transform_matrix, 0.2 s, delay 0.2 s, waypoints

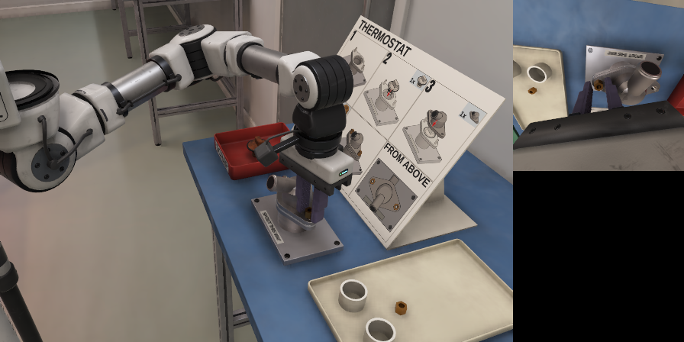R 601 -249 84, 0 1 -100, -13 99 1, 23. Camera 231 -688 568, 42 69 -58, 86 -52 0
matrix: -0.992 -0.130 0.003 0.601 -0.130 0.992 0.006 -0.249 -0.003 0.006 -1.000 0.084; gripper: 0.023

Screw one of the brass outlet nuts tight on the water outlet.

matrix: -0.440 -0.898 0.001 0.602 -0.898 0.440 0.007 -0.249 -0.006 0.002 -1.000 0.084
